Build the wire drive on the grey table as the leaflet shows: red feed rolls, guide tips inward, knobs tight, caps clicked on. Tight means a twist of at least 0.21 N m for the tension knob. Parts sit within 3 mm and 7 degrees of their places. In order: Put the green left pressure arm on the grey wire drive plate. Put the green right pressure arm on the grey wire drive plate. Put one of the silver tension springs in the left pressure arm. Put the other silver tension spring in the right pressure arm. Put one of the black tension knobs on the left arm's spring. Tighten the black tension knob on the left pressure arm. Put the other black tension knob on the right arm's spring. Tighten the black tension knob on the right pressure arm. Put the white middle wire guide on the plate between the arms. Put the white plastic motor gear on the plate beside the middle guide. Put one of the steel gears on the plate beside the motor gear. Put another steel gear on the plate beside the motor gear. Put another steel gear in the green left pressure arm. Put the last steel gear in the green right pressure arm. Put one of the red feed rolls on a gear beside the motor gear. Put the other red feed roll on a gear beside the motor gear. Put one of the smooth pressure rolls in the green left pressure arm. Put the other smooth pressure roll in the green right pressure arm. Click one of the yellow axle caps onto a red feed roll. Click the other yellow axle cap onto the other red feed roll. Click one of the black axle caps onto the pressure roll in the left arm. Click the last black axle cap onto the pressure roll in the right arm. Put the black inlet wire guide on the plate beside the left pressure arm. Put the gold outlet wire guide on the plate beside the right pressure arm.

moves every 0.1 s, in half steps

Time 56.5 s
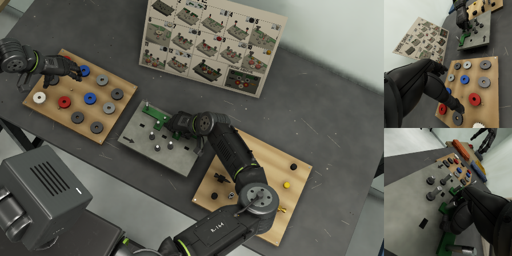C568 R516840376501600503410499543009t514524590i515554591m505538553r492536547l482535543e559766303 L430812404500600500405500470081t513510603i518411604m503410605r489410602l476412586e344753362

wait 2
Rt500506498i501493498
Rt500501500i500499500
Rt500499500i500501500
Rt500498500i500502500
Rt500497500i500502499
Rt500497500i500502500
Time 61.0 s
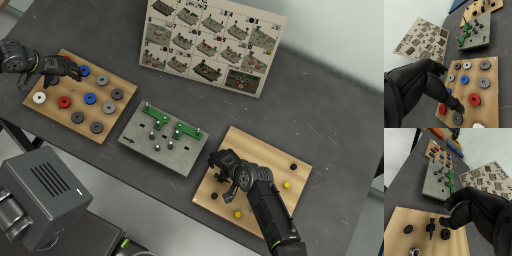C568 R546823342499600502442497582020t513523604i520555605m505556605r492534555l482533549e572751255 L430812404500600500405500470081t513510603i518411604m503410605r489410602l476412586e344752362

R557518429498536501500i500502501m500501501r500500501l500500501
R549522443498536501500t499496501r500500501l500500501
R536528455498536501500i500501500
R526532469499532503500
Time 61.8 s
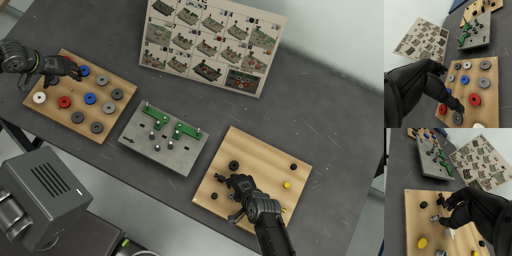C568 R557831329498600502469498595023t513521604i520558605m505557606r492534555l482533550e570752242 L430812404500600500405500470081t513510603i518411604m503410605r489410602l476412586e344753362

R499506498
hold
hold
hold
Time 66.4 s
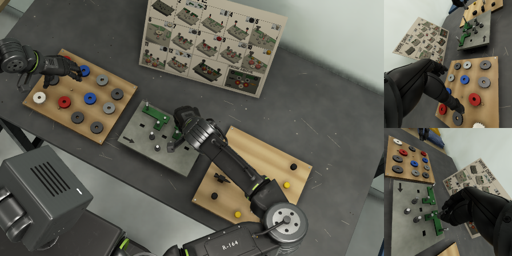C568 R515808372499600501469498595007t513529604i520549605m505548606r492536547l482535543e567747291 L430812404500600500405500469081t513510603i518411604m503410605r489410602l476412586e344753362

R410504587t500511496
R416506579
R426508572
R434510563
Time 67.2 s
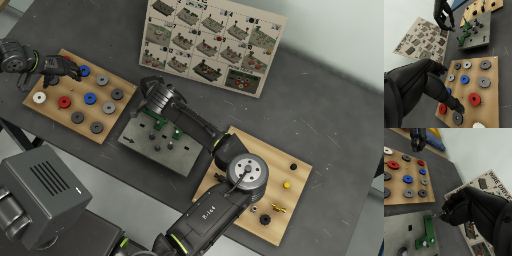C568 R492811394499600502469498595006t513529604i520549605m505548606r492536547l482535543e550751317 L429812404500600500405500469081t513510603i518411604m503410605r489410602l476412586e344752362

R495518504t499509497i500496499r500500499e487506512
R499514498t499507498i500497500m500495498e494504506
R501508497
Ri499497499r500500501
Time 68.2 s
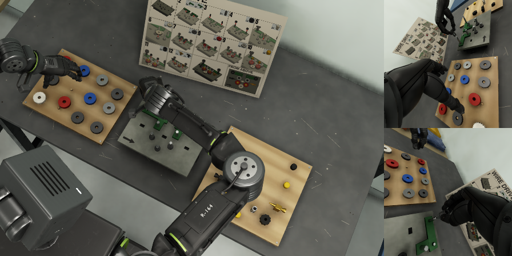C568 R491814395499600502469498595007t512529604i520549605m505548606r492536548l481535544e549753318 L429812404500600500405500470081t513510603i518411604m503410605r489410602l476412586e344753361

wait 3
R501498497
hold
hold
R501500497500498500500
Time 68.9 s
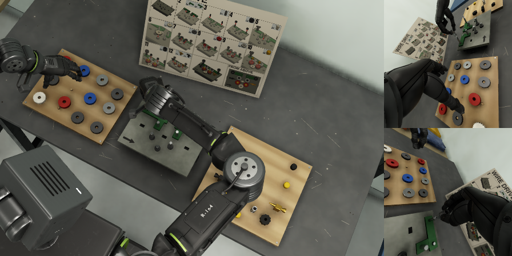C568 R492815395499600502469498595007t512529604i520549605m505548606r492536548l481535544e549753318 L429812404500600500405500470081t513510603i518411604m503410605r489410602l476412586e344753362

R503502497
R503506497
R501508497
R501510496
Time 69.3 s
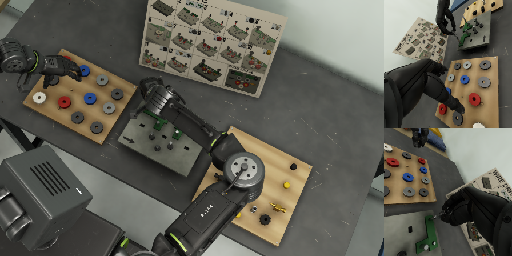C568 R492816395499600502469498595007t512529604i520549605m505548606r492536548l481535544e549753318 L430812404500600500405500470081t513510603i518411604m503410605r489410602l476412586e344753362

R499512496
R501512496
R501512497
R501512497
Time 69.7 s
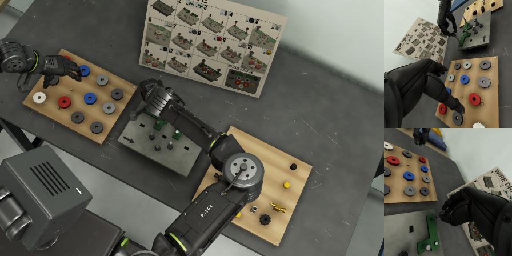C568 R492818395499600502469498595007t512529604i520549605m505548606r492536548l481535544e549755318 L429812404500600500405500470081t513510603i518411604m503410605r489410602l476412586e344753361

R501512497
R501514497
R501514497
R501514496
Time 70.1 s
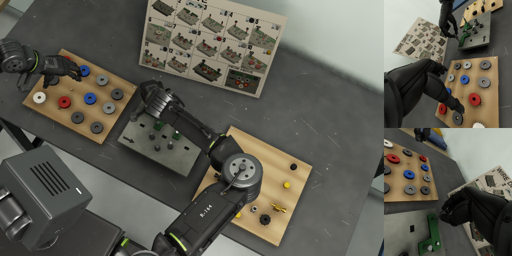C568 R492820395499600502469498595007t512529604i520549605m505548606r492536548l481535544e549756318 L429812404500600500405500470081t513510603i518411604m503410605r489410602l476412586e344753361

R501512496
R501512497
R499512498
R499512498
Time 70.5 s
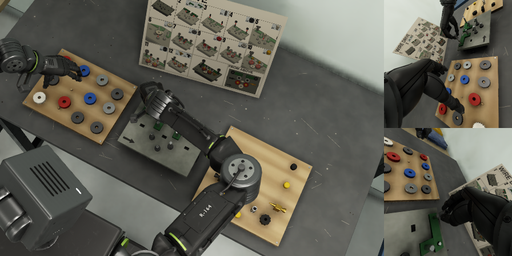C568 R492822395499600502469498595007t512529604i520549605m505548606r492536548l481535544e548757318 L429812404500600500405500470081t513510603i518411604m503410605r489410602l476412586e344753362

R501514497t501508498m500495497
R501514497
R501514497
R501512497
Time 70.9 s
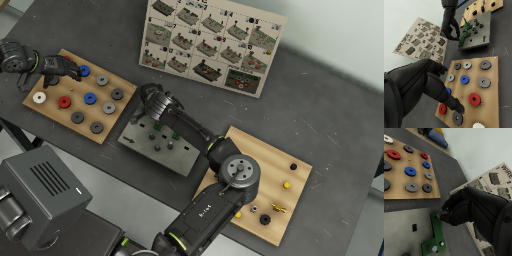C568 R492825395499600502469498595007t513528605i520549605m505548605r492536548l481535544e548759318 L430812404500600500405500470081t513510603i518411604m503410605r489410602l476412586e344753362

R501512497
R501512497
R501514497
R501514497
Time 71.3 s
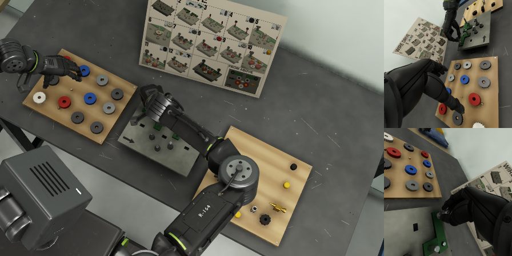C568 R492827395499600502469498595007t513528605i520549605m505548605r492536548l481535544e548760318 L429812404500600500405500470081t513510603i518411604m503410605r489410602l476412586e344753362

R501514497
R501510497t499509497
R501506497
hold
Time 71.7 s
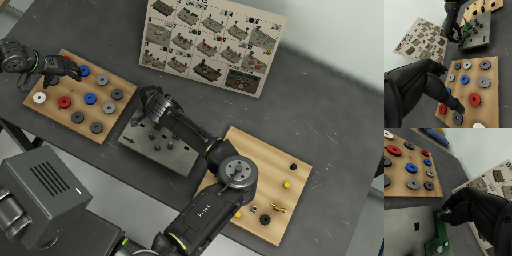C568 R492829395499600502469498595007t513528605i520549605m505548605r492536548l481535544e547762318 L429812404500600500405500470081t513510603i518411604m503410605r489410602l476412586e344753362

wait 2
Rt499504499i500499500m500498500
Rt500500501i500499500m500499500
Rt500499500i500501500m500501500
Rt500499500i500502500m500502500
Rt500498499i500503499m500503499
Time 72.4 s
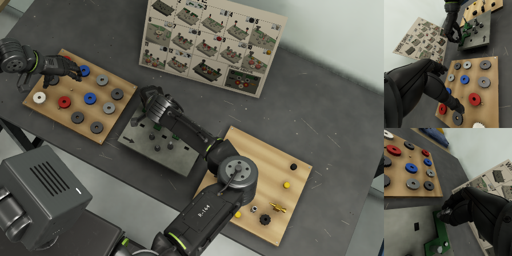C568 R492829395499600502469498595010t513526605i520550605m505549605r492536548l481535544e547762318 L429812404500600500405500470081t513510603i518411604m503410605r489410602l476412586e344753362

Rt500497500i500503500m500503500
Rt500496500i500505500m500505500r500500501l500500501
Rt500498500r500498505l501498504
Rm500503500
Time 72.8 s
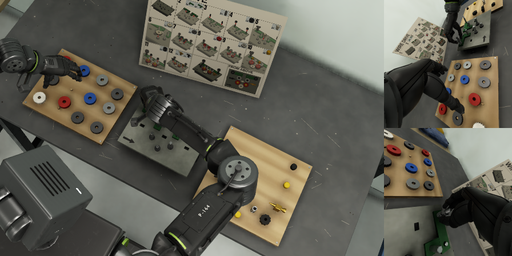C568 R492829395499600502469498595019t513523605i520555605m505554605r492535550l482534545e547762318 L430812404500600500405500470081t513510603i518411604m503410605r489410602l476412586e344753362

Rr500500503l500500502
R499488496t499500500r500500502l500500501
R499470496l500500501e501480504
R507448489t500498500i500502500m500502500r500500502e515464493
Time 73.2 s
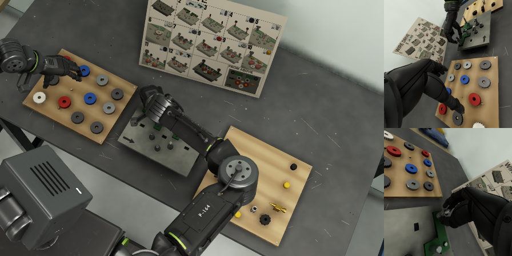C568 R492828395499600502469498595020t513523605i520556605m505555605r492534554l482533548e548761318 L430812404500600500405500470081t513510603i518411604m503410605r489410602l476412586e344753362

R522428476t500498500l500500501e529450480
R545426456500502500500m500502500r500500501l500500501
R571440433l500500501
R589462417500504500500r500499501
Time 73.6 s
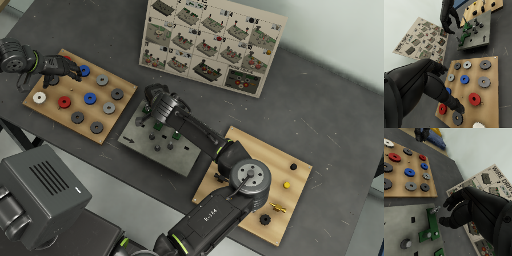C568 R496818391499600503469497595023t513521605i520558605m505557605r492534555l482533549e554754312 L429812404500600500405500470081t513510603i518411604m503410605r489410602l476412586e344752362

R599478408l501500501
R601490403e567480387
R601496403498502501500
R601500403
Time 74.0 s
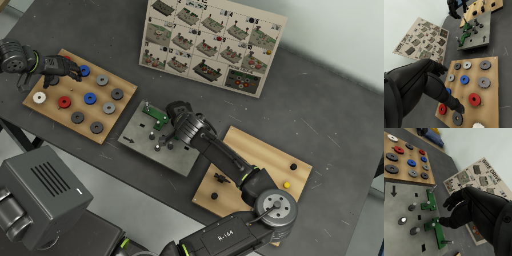C568 R514814375500600503471497596024t513521605i520558605m505558605r492533556l482533550e566751294 L430812404500600500405500470081t513510603i518411604m503410605r489410602l476412586e344753361

R601500403498504501500
R603502402
R603504402e521490374
R601508403498502501500e511492377
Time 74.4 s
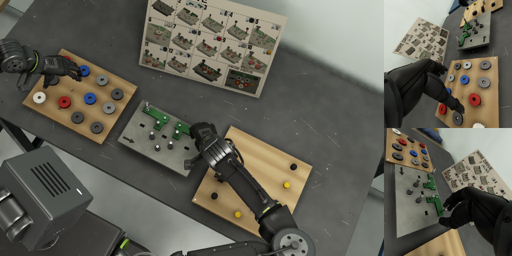C568 R531814359499600503472497596024t513521605i520558605m505558605r492533556l482533550e572749272 L430812404500600500405500470081t513510603i518411604m503410605r489410602l476412586e344753361

R601508403498502501500e503492377
R601510403
R600512404498504501500
R600516405
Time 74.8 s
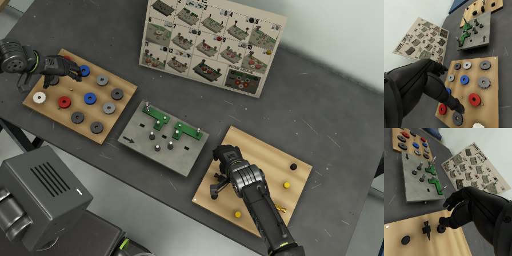C568 R547816344499600503473497596024t513521605i520558605m505558605r492533556l482533550e572749252 L430812404500600500405500470081t513510603i518411604m503410605r489410602l476412586e344752362

R598520406
R594524412499502498500
R585528418499502498500
R574534428499504498500
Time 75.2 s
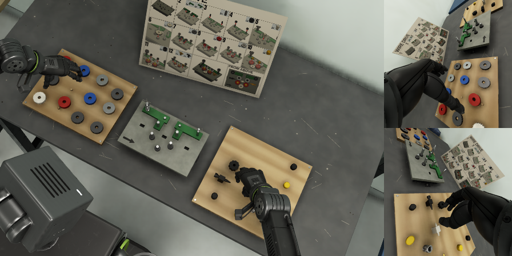C568 R563820329499600503475497597024t513521605i520558605m505558605r492533556l482533550e568750237 L430812404500600500405500470081t513510603i518411604m503410605r489410602l476412586e344752362

R562538438
R550542453
R535544466500502500500
R521540479
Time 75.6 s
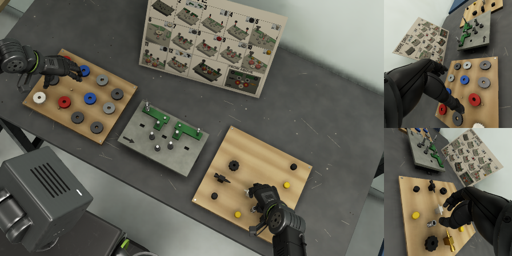C568 R572826321499600503476497597024t513521605i520558605m505558605r492533556l482533550e566750233 L430812404500600500405500470081t513510603i518411604m503410605r489410602l476412586e344752362

R509534489
R503524495
R499516496
R499508498
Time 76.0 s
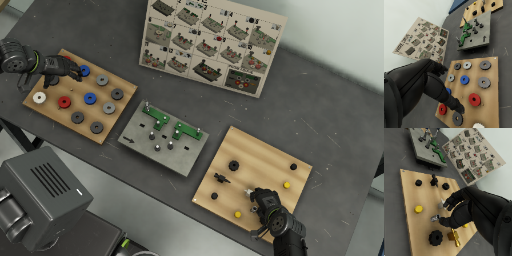C568 R574832319499600503477497597024t513521605i520558605m505558605r492533556l482533550e567751234 L430812404500600500405500470081t513510603i518411604m503410605r489410602l476412586e344752362

R499504498
hold
R497500499
hold
hold
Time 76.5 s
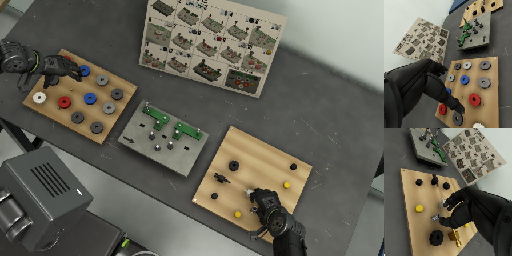C568 R574832319499600503477497597024t513521605i520558605m505558605r492533556l482533550e567751234 L430812404500600500405500470081t513510603i518411604m503410605r489410602l476412586e344752362

R497510499
R497522497
R497532497
R497536499
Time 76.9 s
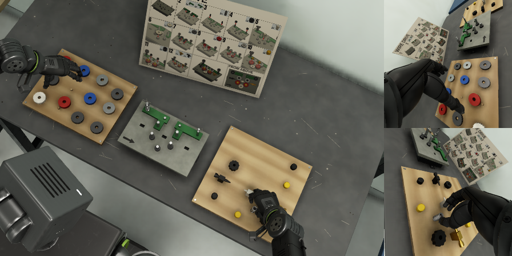C568 R574835319499600502477497597024t513521605i520558605m505558605r492533556l482533550e567751236 L430812404500600500405500470081t513510603i518411604m503410605r489410602l476412586e344752362

R498530501
R497524499
R499512498
hold
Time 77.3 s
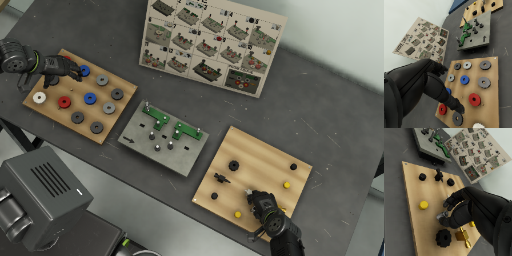C568 R573839319499600503477497597024t513521605i520558605m505558605r492533556l482533550e568752238 L430812404500600500405500470081t513510603i518411604m503410605r489410602l476412586e344752362

hold
Rt500504500i500497500m500497500
Rt500506500i500495500m500495500
Rt500506500m500495500
Rt500505500i500495500m500495500
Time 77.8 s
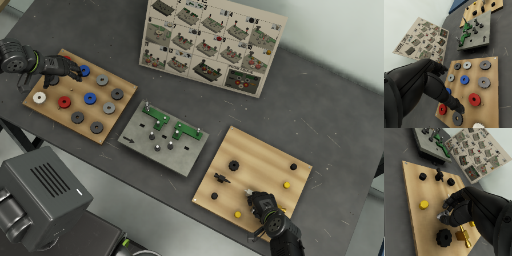C568 R574840319499600503477497597014t513526605i520553605m505553605r492533556l482533550e568752238 L430812404500600500405500470081t513510603i518411604m503410605r489410602l476412586e344752362

Rt500505500i500495500m500495500
Ri500495500m500495500
Rt500504499i499499500m500498499
Rt501509497i499499499m500497498r500500498l500500498
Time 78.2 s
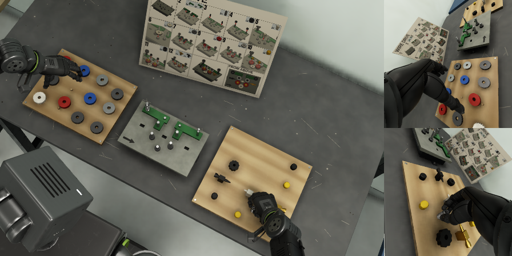C568 R573840319499600503477497597009t513528605i520549606m505550606r492533556l482533550e568752238 L430812404500600500405500470081t513510603i518411604m503410605r489410602l476412586e344752362

Rt501511496i499498498m500497497
Rt500509497i499496499m500494498r500500497l500500498
Ri499495499l500500498
Rr500500498
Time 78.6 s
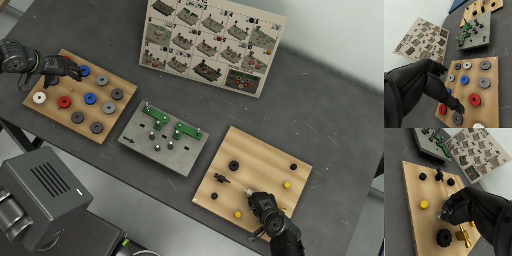C568 R574840319499600503477497597007t513530604i520550605m505551606r492533553l482533548e568752238 L430812404500600500405500470081t513510603i518411604m503410605r489410602l476412586e344752362

Rr500500498l501500498
hold
Rr500500498l500500498
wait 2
R496498501r500501499l500501499
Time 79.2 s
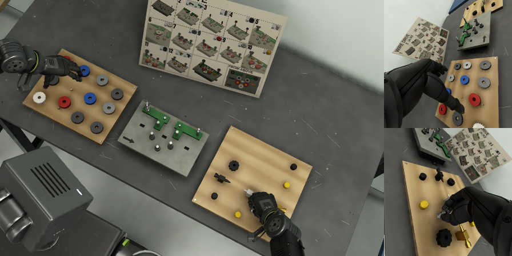C568 R573840319499600503477497597007t513530605i520549605m505550606r492533550l482533544e568752238 L430812404500600500405500470081t513510603i518411604m503410605r489410602l476412586e344752362

hold
hold
hold
Rt499508498i500497499r499501499l500501500
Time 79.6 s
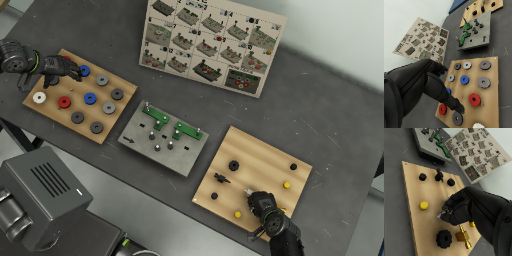C568 R573840320499600503477497597007t513530605i520549605m505550606r492534549l482534544e568752238 L430812404500600500405500470081t513510603i518411604m503410605r489410602l476412586e344752362

hold
hold
R499482498
R497460499
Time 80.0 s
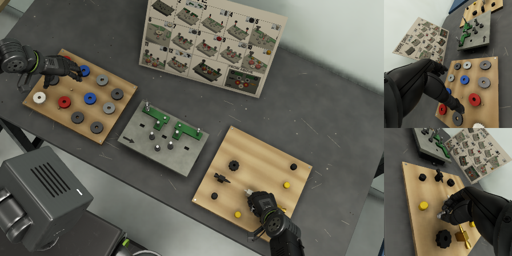C568 R573839319499600503477497597007t512530605i520549605m505550606r491535548l482535544e568752238 L430812404500600500405500470081t513510603i518411604m503410605r489410602l476412586e344752362

R495426504500498500500
R489400512
R477386526t501509497m500494497r500501499
R465386542500498500500t501510497i499497499l500500499
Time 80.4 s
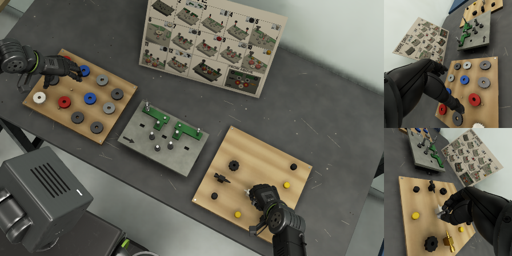C568 R571823322499600503476497597007t512530605i520549605m506550606r491536548l482535544e566750233 L430812403500600500405500470081t513510603i518411604m503410605r489410602l476412586e344752362

R450398562498496501500t501512496i499496499m499493497
R439416578m499493497
R428438592500496500500t500510497e525488574 Le499500503
R423456600t500508498i499497499m500495498e529486592
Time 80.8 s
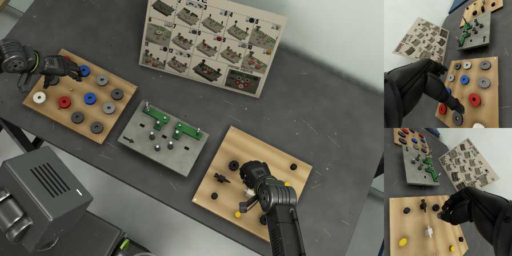C568 R561810335499600502474498597007t513530605i520549605m505550605r491536547l481535543e569749239 L430812404500600500405500470081t513510603i518411604m503410605r489410602l476412586e344752362

R417472604502496499500e524482610
R416484604t500509497e520482617
R415494602500496500500t500510496m500494497e514484624
R417500602t500512496i500496498e506488624
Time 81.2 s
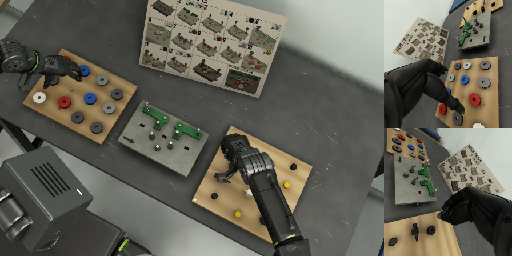C568 R548807353500600501472499596007t513530605i520549605m505550605r491536547l481535543e572746257 L430812404500600500405500470081t513510603i518411604m503410605r489410602l476412586e344753362

R421504596m500493497e497492623
R426506591503496501500
R435508579i499496499
R446510567
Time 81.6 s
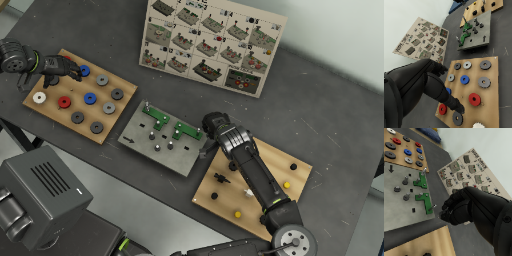C568 R537808366499600501471498596006t512530605i521549605m505550605r491536547l481535543e571745276 L430812404500600500405500469081t513510603i518411604m503410605r489410602l476412586e344753362

R456516552502498499500
R466522540502496499500
R480524523
R491522511t501510497i499497499m500494497
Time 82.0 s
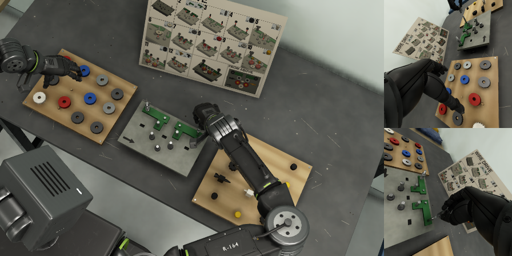C568 R531812375499600502469498595007t512530605i520549605m505550605r491536547l481535543e569746286 L430812404500600500405500470081t513510603i518411604m503410605r489410602l476412586e344753362

R496516501t500508497i499498499
R499510498
hold
Rm500495498
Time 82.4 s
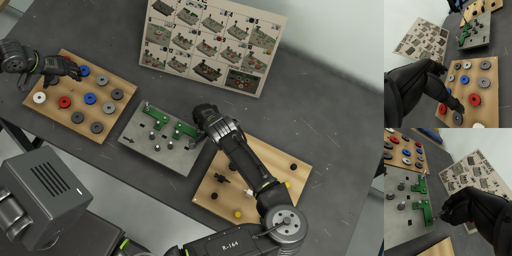C568 R530814375499600502469498595007t512530604i520549605m505550605r491536547l481535543e569748287 L430812404500600500405500470081t513510603i518411604m503410605r489410602l476412586e344753361

hold
R499500498
hold
hold
R501502496
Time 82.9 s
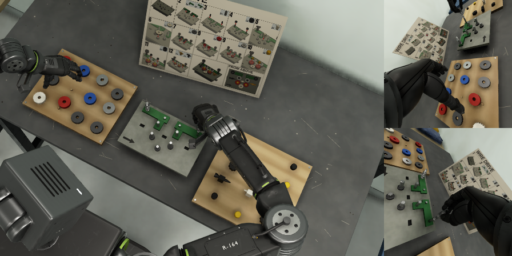C568 R530814375499600502469498595007t512530604i520549605m505550605r491536547l481535543e569748287 L430812404500600500405500470081t513510603i518411604m503410605r489410602l476412586e344753362

R502506493500502500500
R504510492
R502512493
R501512496
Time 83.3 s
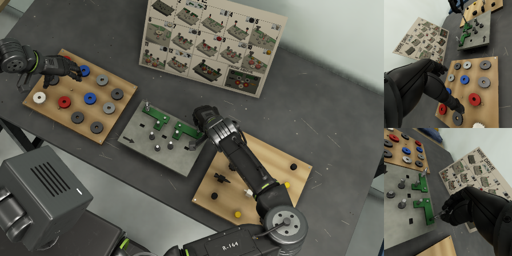C568 R531816374499600502469498595007t512530604i520549605m505550605r491536547l481535543e569749287 L430812404500600500405500470081t513510603i518411604m503410605r489410602l476412586e344753362

R499512498
R499512498
R499512498
R501514497
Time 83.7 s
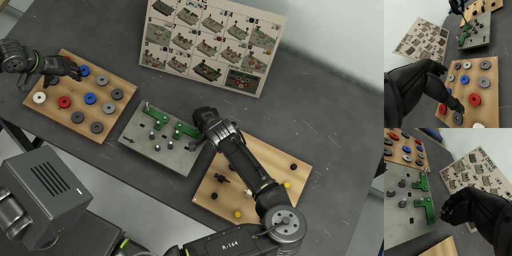C568 R531818374499600502469498595007t512530604i520549605m505550605r491536547l481535543e569750287 L430812404500600500405500470081t513510603i518411604m503410605r489410602l476412586e344753362

R501514497
R501514496
R499512496
R499512496e497500509
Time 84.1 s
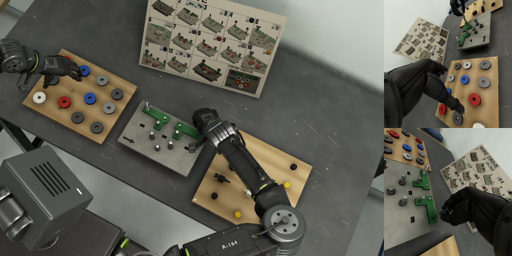C568 R531820374499600502469498595007t512530604i520549605m505550605r491536547l481535543e568751287 L430812404500600500405500470081t513510603i518411604m503410605r489410602l476412586e344753362

R499512498
R499512498
R499512498
R499514498
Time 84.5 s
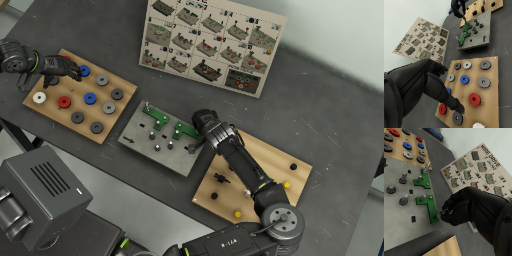C568 R531822374499600502469498595007t512530604i520549605m505550605r491536547l481535543e568751288 L430812404500600500405500470081t513510603i518411604m503410605r489410602l476412586e344753362

R499514498
R499514496
R499512496
R499512496t501508498l501500501
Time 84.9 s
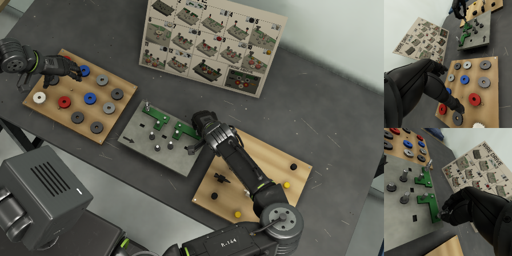C568 R531825374499600502470498595007t512530604i520549605m505550605r491536547l481535543e568752289 L430812404500600500405500470081t513510603i518411604m503410605r489410602l476412586e344753362

R501512497
R501514497
R501514497
R499514498
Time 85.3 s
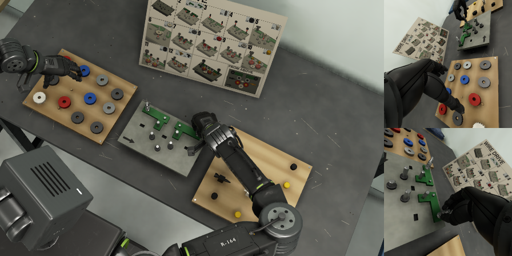C568 R531827374499600502469498595007t513530605i520549605m505550605r491536548l482535544e568754289 L430812404500600500405500470081t513510603i518411604m503410605r489410602l476412586e344753362

R499512498
R499510498
hold
hold
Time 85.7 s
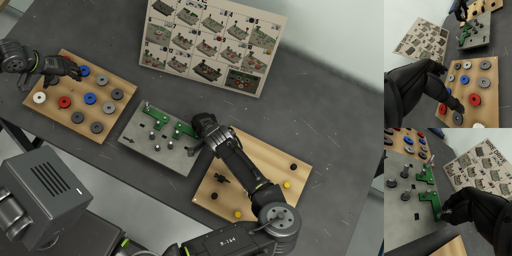C568 R531829374499600502469498595007t513530605i520549605m505550605r491536548l482535544e567755290 L430812404500600500405500470081t513510603i518411604m503410605r489410602l476412586e344753362

hold
hold
hold
R501502496
hold
